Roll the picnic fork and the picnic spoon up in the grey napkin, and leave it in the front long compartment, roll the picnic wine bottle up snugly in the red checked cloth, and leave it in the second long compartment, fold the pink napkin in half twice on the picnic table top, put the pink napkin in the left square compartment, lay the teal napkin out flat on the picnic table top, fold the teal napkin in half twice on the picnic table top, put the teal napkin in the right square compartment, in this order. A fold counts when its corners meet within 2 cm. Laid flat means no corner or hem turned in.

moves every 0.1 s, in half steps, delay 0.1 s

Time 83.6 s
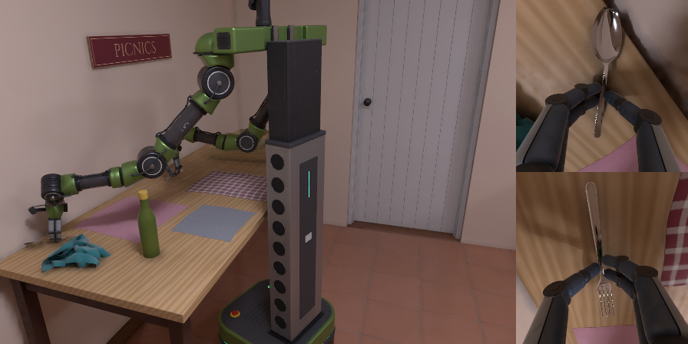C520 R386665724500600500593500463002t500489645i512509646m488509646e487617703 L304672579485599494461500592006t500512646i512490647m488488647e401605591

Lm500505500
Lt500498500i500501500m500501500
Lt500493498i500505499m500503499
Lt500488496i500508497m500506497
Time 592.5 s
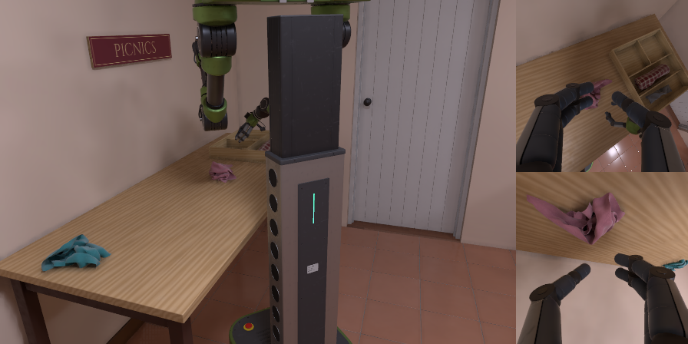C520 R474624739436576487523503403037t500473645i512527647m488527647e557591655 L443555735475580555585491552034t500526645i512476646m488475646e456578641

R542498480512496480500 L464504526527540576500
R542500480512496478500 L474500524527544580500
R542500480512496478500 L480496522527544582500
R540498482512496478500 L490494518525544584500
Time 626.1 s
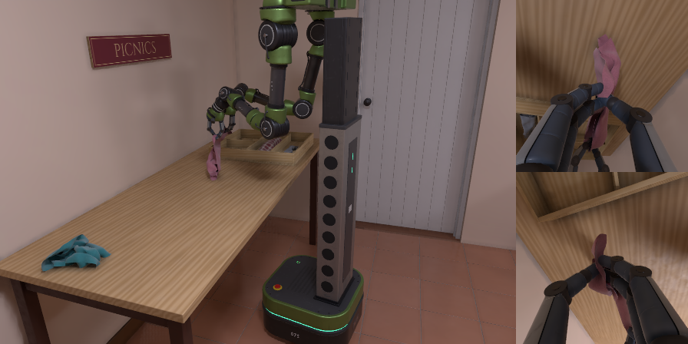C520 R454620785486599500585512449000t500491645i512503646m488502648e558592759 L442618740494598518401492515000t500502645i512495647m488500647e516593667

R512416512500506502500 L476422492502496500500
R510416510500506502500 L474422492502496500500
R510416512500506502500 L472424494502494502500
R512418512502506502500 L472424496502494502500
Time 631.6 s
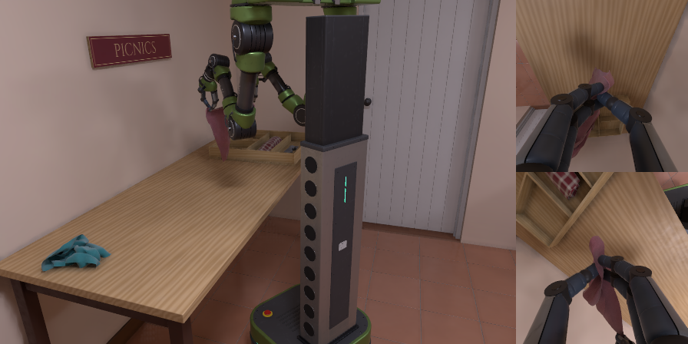C520 R490580750485598510547516413000t500491645i512503646m488502648e556587690 L442580716501597522412490547000t500501645i512494647m488499647e480587638

L498502498498500500500 B472556451
B474552455
B476547459
B478541463
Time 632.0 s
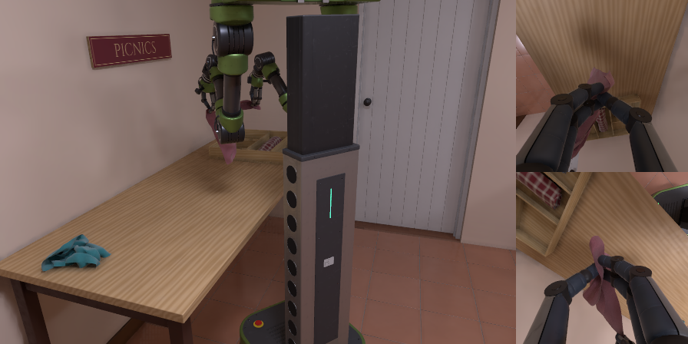C520 R495580734487598512535516408000t500491645i512503646m488502648e553587666 L443580708504598522420490559000t500501645i512494647m488499647e470587625

L502500500500500500500 B481535469
L504500500 B485528475
R506502502 B489521481
B493514488
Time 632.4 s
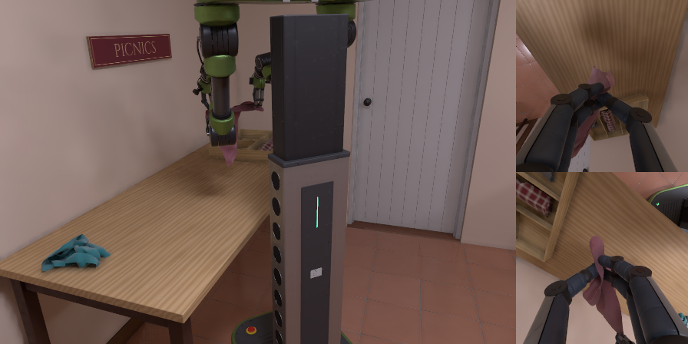C520 R498580725488598514527516405000t500491645i512503646m488502648e550587653 L444580703506597522425490565000t500501645i512494647m488499647e464587618

B497506495
hold
hold
hold
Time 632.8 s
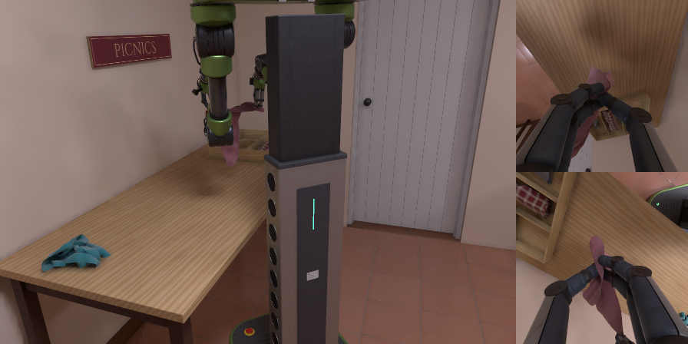C520 R498580725488598513526516405000t500491645i512503646m488502648e549587651 L444580703506598521426490566000t500501645i512494647m488499647e463587618

hold
hold
hold
hold
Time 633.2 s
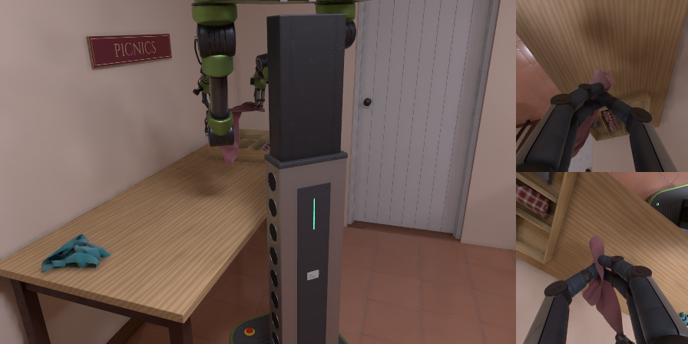C520 R499580725488598513526516405000t500491645i512503646m488502648e549587651 L444580702506597521425490566000t500501645i512494647m488499647e463587617

hold
hold
hold
hold
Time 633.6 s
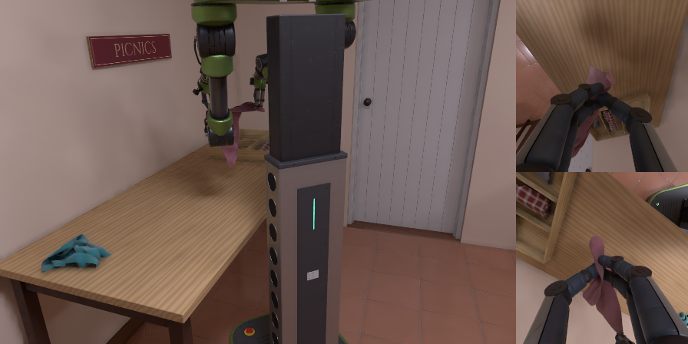C520 R499580725488598513526516405000t500491645i512503646m488502648e549587651 L444580703506598521425490566000t500501645i512494647m488499647e463587617

hold
R500498496 L500498496
hold
hold
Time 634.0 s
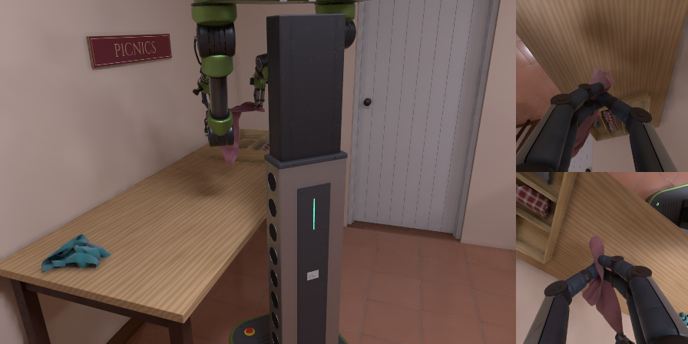C520 R498580724488598513526516405000t500491645i512503646m488502648e549587651 L444580703506598521425490566000t500501645i512494647m488499647e463587618

R502500500
hold
hold
hold
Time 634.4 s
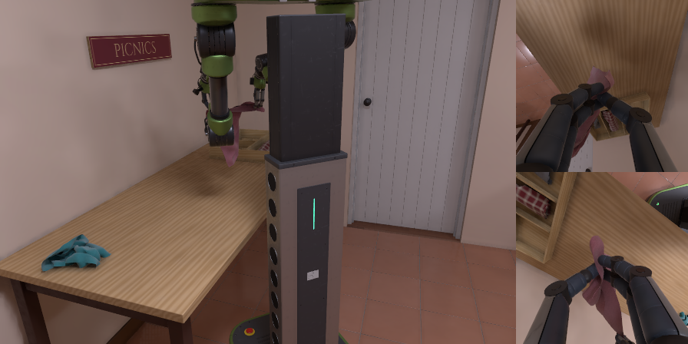C520 R498580725488598513526516405000t500491645i512503646m488502648e549587651 L444580703506598521425490566000t500501645i512494647m488499647e463587618

hold
hold
hold
hold
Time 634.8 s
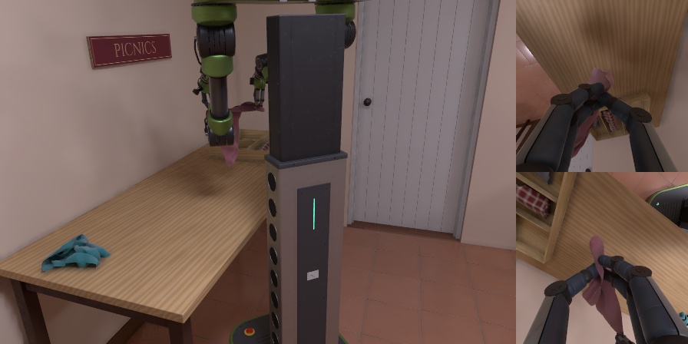C520 R498580725488598513526516405000t500491645i512503646m488502648e549587651 L444580703506598521425490566000t500501645i512494647m488499647e463587618

hold
hold
hold
hold
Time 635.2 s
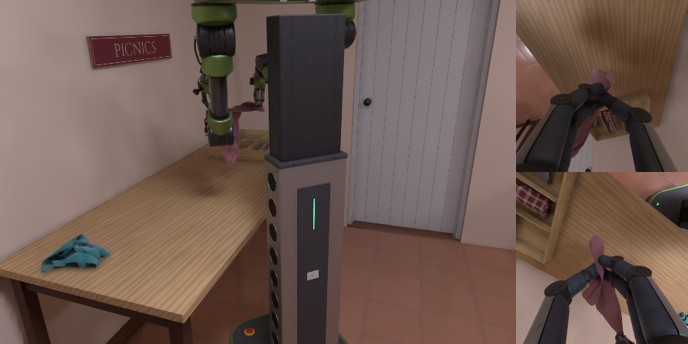C520 R498580725488598513526516405000t500491645i512503646m488502648e549587651 L444580703506598521425490566000t500501645i512494647m488499647e463587618

hold
R500494498 L508506502500502500500
R496486498502502500500 L516510508502504498500
R490476500506504500500 L528520512502506498500
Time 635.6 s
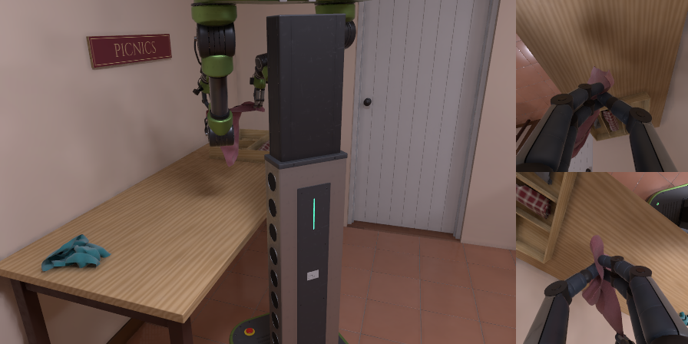C520 R498579725488598514526516405000t500491645i512503646m488502648e549587652 L445580703507597521426490567000t500501645i512494647m488499647e464587618

R484466502508506498500 L538526514504508496500
R482462502510506498500 L542532516504508494500
R482458502510506496500 L540534516506506492500
R484460504510506496500 L538536516506504490500
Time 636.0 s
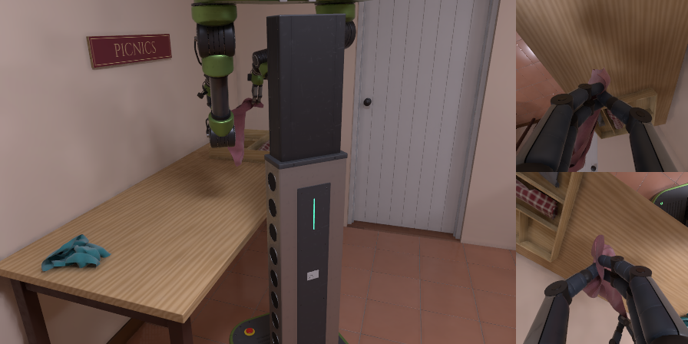C520 R495573725490598519523521405000t500491645i512503646m488502648e545585653 L452585706510597523429491569000t500501645i512494647m488499647e465588615

R482458506510508494500 L536540514506502488500
R482458508510508494500 L534544514506502488500
R480456510510508494500 L532546512506502488500
R482458512510508494500 L530550510506502488500
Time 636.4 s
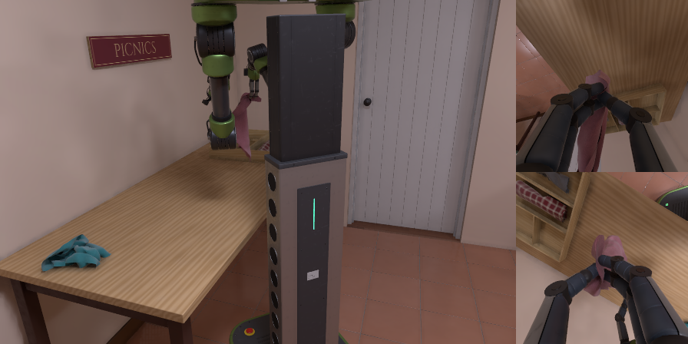C520 R492567727494597525520525405000t500491645i512503646m488502648e539582656 L457592709517595526429494570000t500501645i512494647m488499647e466589611

R482458514512508494500 L528552508508502488500
R484460514512508494500 L526556508508502488500
R486460516512506496500 L522556506506502488500
R490464514510506496500 L516548504506502490500
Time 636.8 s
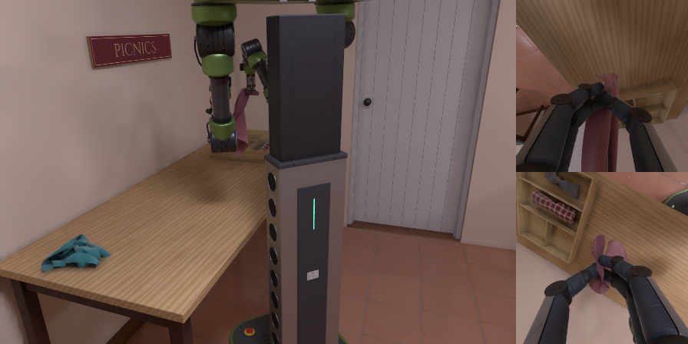C520 R490560730499595531516531406000t500492645i512503646m488502648e533579659 L462601711524593529429496571000t500501645i512494647m488500647e467591606

R494472512 L510540500504502492500
R498480506504504498500 L506526498m500515492
hold
hold
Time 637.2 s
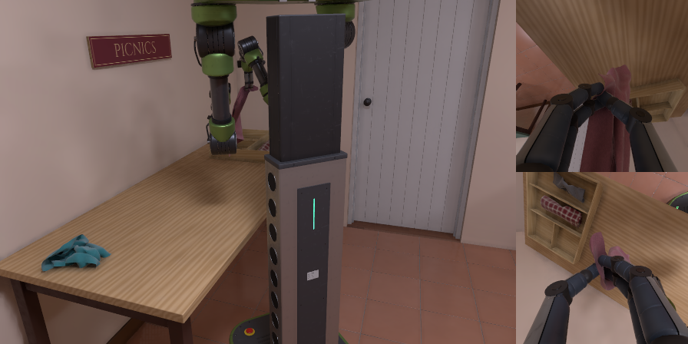C520 R488557732501594533515532407000t500492645i512503646m488507650e531577660 L463605712528591531430497571000t500501645i512494648m488500646e467591603

Rm500477488
hold
hold
hold
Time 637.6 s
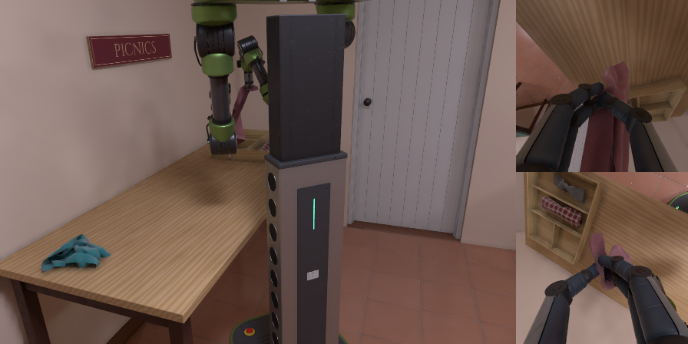C520 R488557732501594533515532407000t500492645i512503646m488508650e531577660 L464605712528591531430497571000t500501645i512494648m488500646e467591603

L490508490498500500500t500487492i500513493m500510494
L480508484500500498500t500505498i500497497m500492499
L462510474500500496500t500524501i500484499m500477501
R504490500 L448512469500502492500t500530502i500478500m500472502
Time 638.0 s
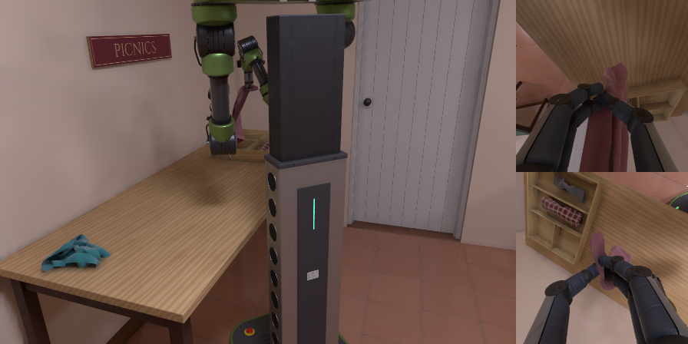C520 R488557732501594533515533407000t500492644i512503646m488503648e531577660 L461606710530590531430498571000t500507644i512490646m488495645e466592602

Rm500482490 L442508467502502490500t500527502i500476501m500473502
L442504467504502488500t500517500i500482500m500481500
L442502469504500488500i500490499
L442502469504500488500
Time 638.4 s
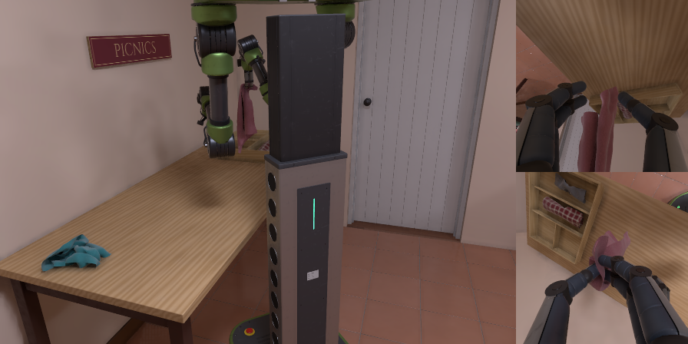C520 R488556732501594534515533407000t500492644i512503646m488503648e531577660 L451608705536587532431502572050t500534646i512467647m488468647e464592598

L442504469504500488500i500499500
L440504469504500488500
L440506469504502488500
L440506469504502488500
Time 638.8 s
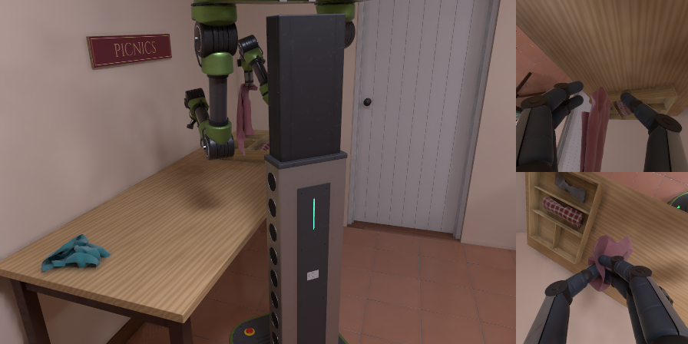C520 R489556732501594534515533407000t500492644i512503646m488503648e531577660 L441609700542584534431506572053t500536645i512465647m488465647e463593595

L440506469504500488500
L440504469504500488500
L442504469504500488500
L444502469504500488500
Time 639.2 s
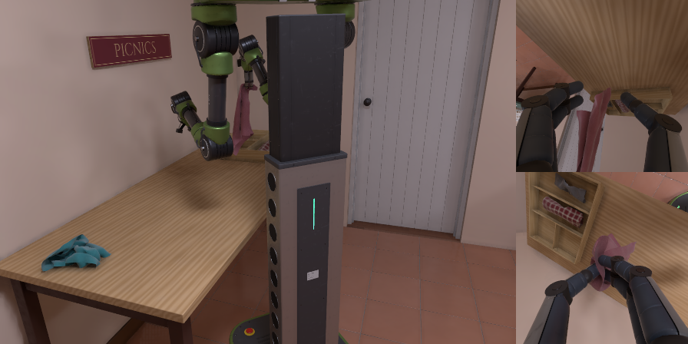C520 R488556732501594534515533407000t500492644i512503646m488503648e531577660 L431610695549580536432509573053t500536645i512466647m488465647e461593595

L452502473504500490500
L464500478
L480500488502502496500
hold
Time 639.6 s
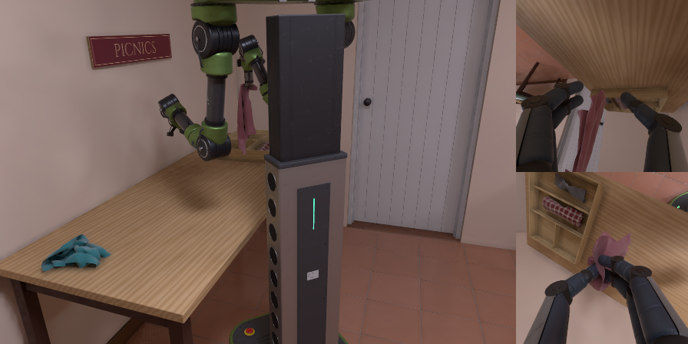C520 R488556732501594534515533407000t500492644i512503646m488503648e531577660 L424610692553577537433511573053t500536645i512466647m488465647e459592595

hold
L502498498
hold
hold
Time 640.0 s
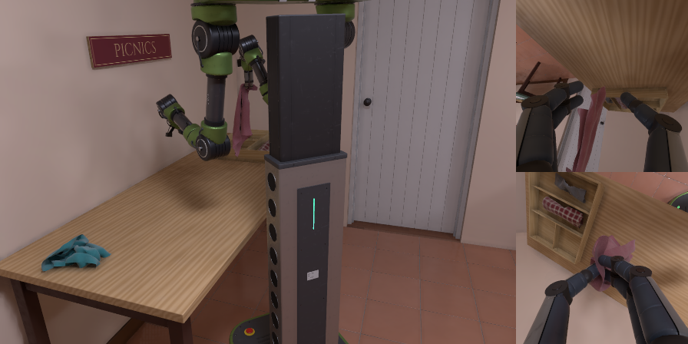C520 R488556732501594534515533407000t500492644i512503646m488503648e531577660 L423610692553576537433511573053t500536645i512466647m488465647e458592595

hold
hold
hold
hold
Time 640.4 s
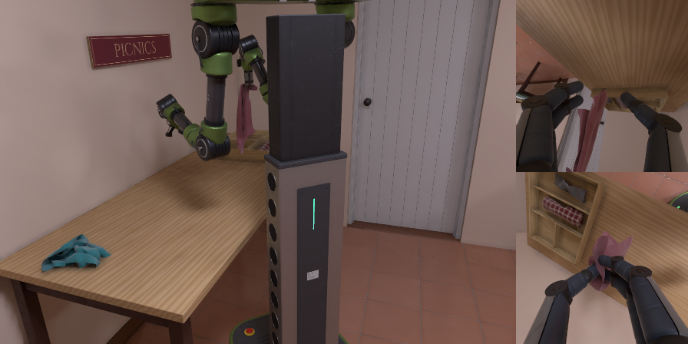C520 R488556732501594534515533407000t500492644i512503646m488503648e531577660 L423610692553576537433511573053t500536645i512466647m488465647e458592595

hold
hold
hold
hold
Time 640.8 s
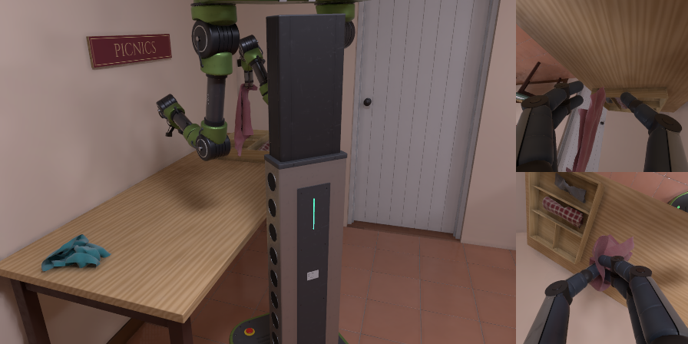C520 R488556732501594534515533407000t500492644i512503646m488503648e531577660 L423610692553576537433511573053t500536645i512466647m488465647e458592595

hold
hold
hold
hold
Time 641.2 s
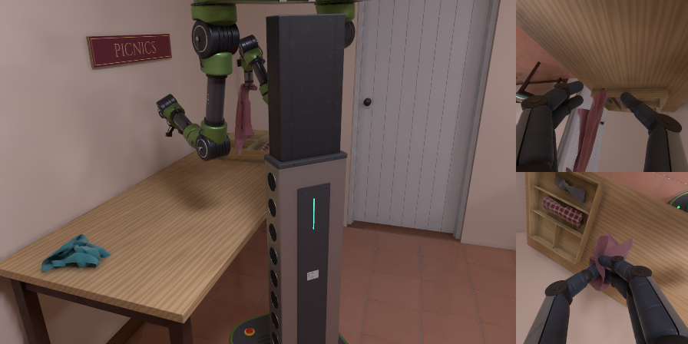C520 R488556732501594534515533407000t500492644i512503646m488503648e531577660 L423610692553576537433511573053t500536645i512466647m488465647e458592595

hold
hold
hold
hold
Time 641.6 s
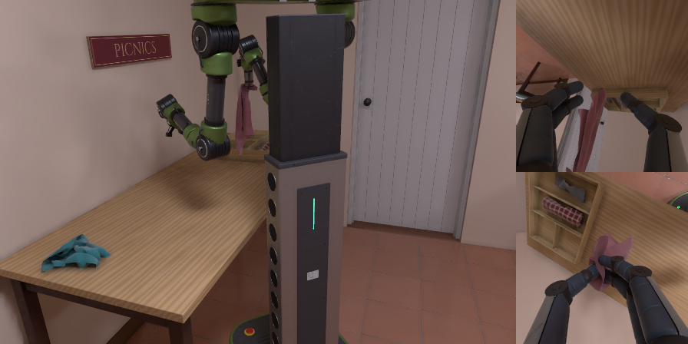C520 R488556732501594534515533407000t500492644i512503646m488503648e531577660 L423610692553576537433511573053t500536645i512466647m488465647e458592595

hold
hold
hold
hold
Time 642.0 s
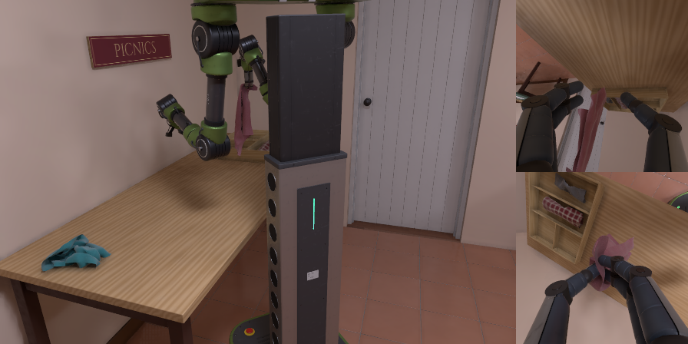C520 R488556732501594534515533407000t500492644i512503646m488503648e531577660 L423610692553576537433511573053t500536645i512466647m488465647e458592595

hold
hold
hold
hold
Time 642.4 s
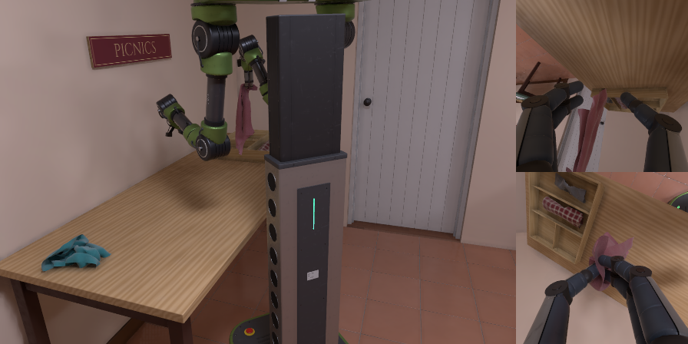C520 R488556732501594534515533407000t500492644i512503646m488503648e531577660 L423610692553576537433511573053t500536645i512466647m488465647e458592595

hold
hold
hold
hold
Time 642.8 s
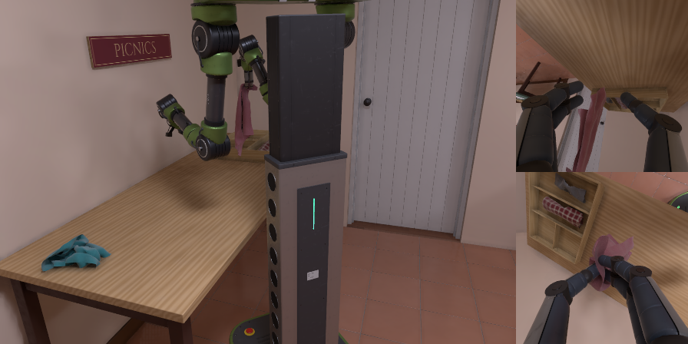C520 R488556732501594534515533407000t500492644i512503646m488503648e531577660 L423610692553576537433511573053t500536645i512466647m488465647e458592595

hold
hold
hold
hold
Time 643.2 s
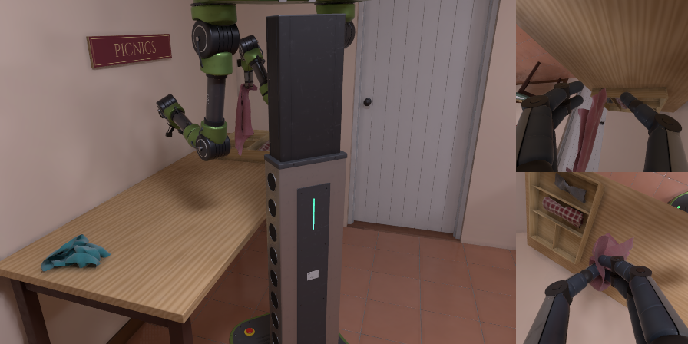C520 R488556732501594534515533407000t500492644i512503646m488503648e531577660 L423610692553576537433511573053t500536645i512466647m488465647e458592595

hold
hold
hold
hold
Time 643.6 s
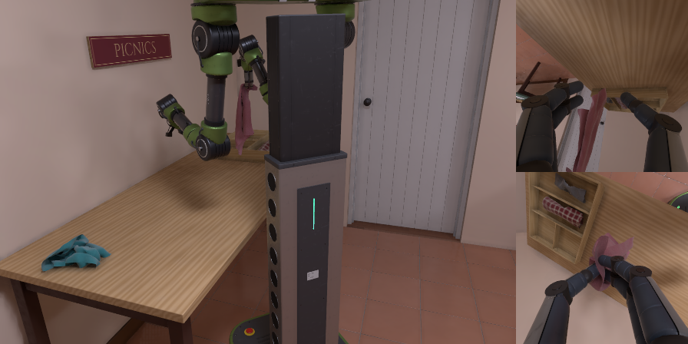C520 R488556732501594534515533407000t500492644i512503646m488503648e531577660 L423610692553576537433511573053t500536645i512466647m488465647e458592595

hold
hold
hold
hold
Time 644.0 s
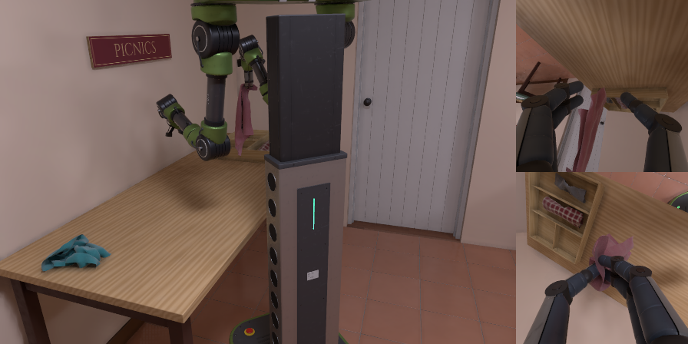C520 R488556732501594534515533407000t500492644i512503646m488503648e531577660 L423610692553576537433511573053t500536645i512466647m488465647e458592595

hold
hold
hold
hold
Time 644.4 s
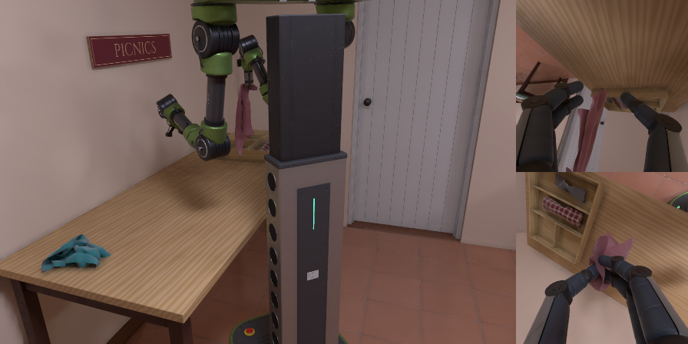C520 R488556732501594534515533407000t500492644i512503646m488503648e531577660 L423610692553576537433511573053t500536645i512466647m488465647e458592595

hold
hold
R502500498500502502500 L506498498500498500500t500501500i500499500m500499500
R500500498500504504500 L508496496500496500500
R500500498502508506500 L512494496500494500500
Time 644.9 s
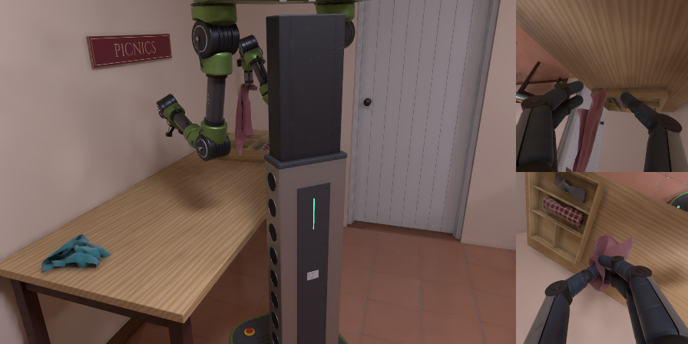C520 R488556732500594533514533407000t500492644i512503646m488503648e531577660 L424610691553576537432511573054t500536645i512465647m488465647e459592595

R498498498502510506500 L514492494502492500500
R496498498502512508500 L516492494502490500500
R494500498500514510500 L520490492504488502500
R494500496500518512500 L524490492504486502500
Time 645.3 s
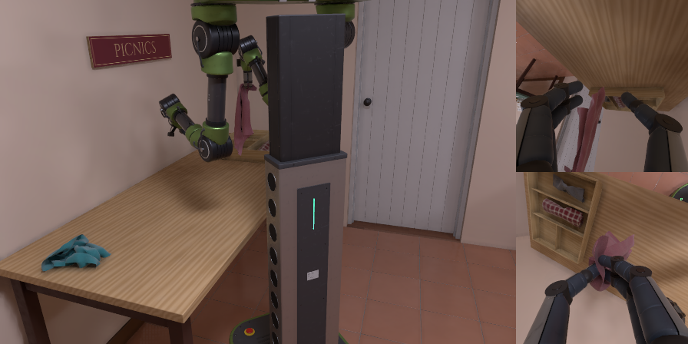C520 R487556732499594534506534406000t500492644i512503646m488503648e530577660 L426609691551576541429511569054t500536645i512465647m488465647e461593592

R492500496502520514500 L526488490504484500500
R492498496502522516500 L528488488504482500500
R490498496502524518500 L530488486504482500500
R490498496502524518500 L532488486504482502500
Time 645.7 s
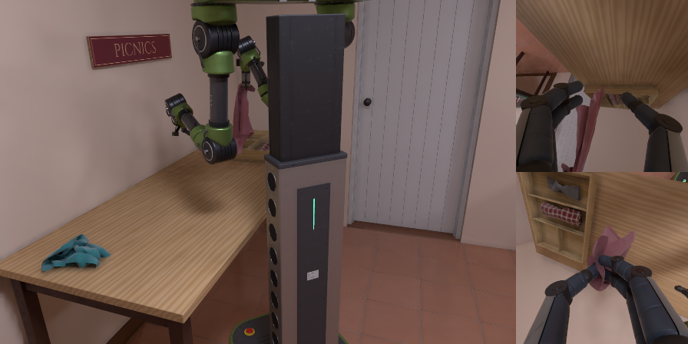C520 R485557732495593535492535407000t500492644i512503646m488502648e529577659 L430607689546575547422509562054t500536645i512465647m488465647e466594586

R490498496502526518500 L530488486504482502500
R490498496502524516500 L532488486504480500500
R490500496502524518500 L532488486506480500500
R488500498502524518500 L532490488506480500500
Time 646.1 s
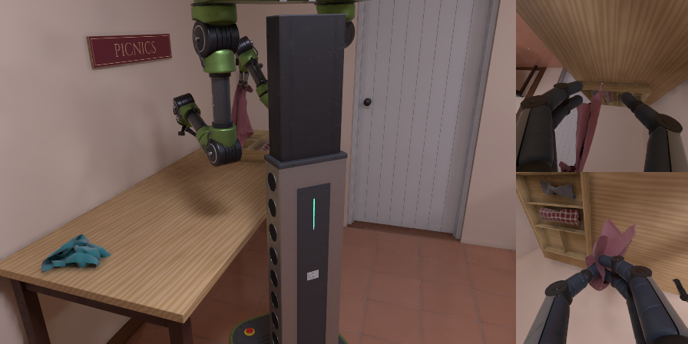C520 R483557731491592538475534409000t500492644i512503646m488502648e528576658 L435605687540574554416507553054t500536645i512465647m488465647e470594580

R488500498500526518500 L532490488506482502500
R488498498500526518500 L532490492504482502500
R488498498498524518500 L532490494504482502500
R488498498498524518500 L534492498504480502500
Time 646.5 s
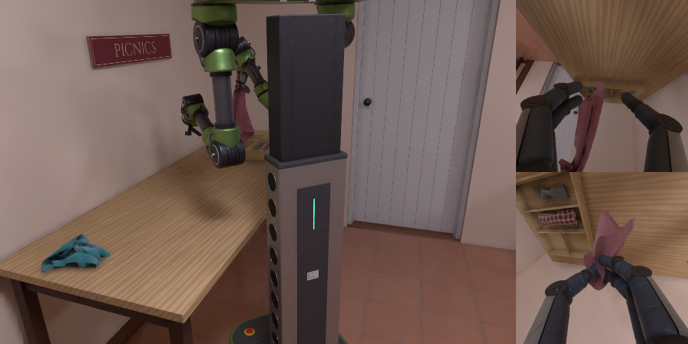C520 R481557731487591539459531414000t500492644i512503646m488502648e527575658 L439604686533573560410505544054t500536645i512465647m488465647e473593573

R488500496496524520500 L536492500506480502500
R488500496496524520500 L538490502506480502500
R490498496496522520500 L538490504506482502500
R488498496498522518500 L538488508506482502500
